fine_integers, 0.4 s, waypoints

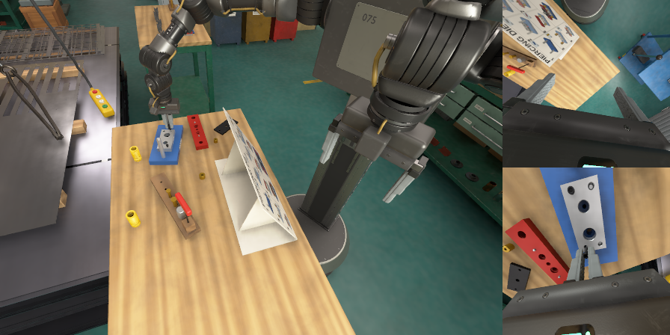R 427 -622 927, 0 0 -100, 72 -69 0, 9. L 510 132 1317, 0 0 -100, 0 100 0, 110. Base. Camera 845 163 1635, -52 -40 -76, -67 74 6
42738,-62179,92663,-28861,-12318,-22,876,51041,13214,131748,16,-31378,3,11000,0,0,0

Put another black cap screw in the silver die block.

42765,-62088,92333,-28861,-12317,-21,0,51057,13219,131742,16,-31378,4,11000,2,0,-5
